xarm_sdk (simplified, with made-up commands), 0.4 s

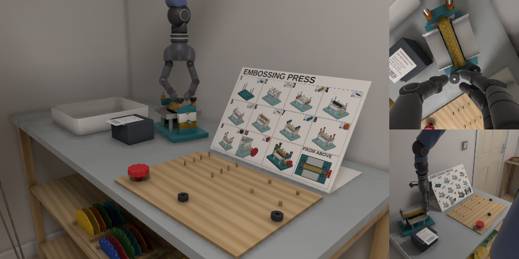R 759 -42 169, 0 0 -100, 82 -57 0, 24, tips 0 -24 177, 15 22 178, -15 23 178. Base. Camera 107 -975 389, 58 76 -29, 79 -61 0
arm.set_servo_cartesian([759.4, -41.8, 169.2, 179.9, 0.2, 55.0])
arm.set_gripper_position(132)
arm.move_thumb(0.0, -23.6, 176.8)
arm.move_index(15.2, 22.4, 178.2)
arm.move_middle(-15.2, 22.7, 177.9)
base.move(0.0, 0.0, 0.0)

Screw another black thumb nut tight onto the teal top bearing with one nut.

arm.set_servo_cartesian([759.7, -41.8, 167.8, 180.0, 0.2, 55.0])
arm.set_gripper_position(92)
arm.move_thumb(0.0, -17.6, 176.8)
arm.move_index(15.2, 17.4, 178.2)
arm.move_middle(-15.2, 17.7, 177.9)
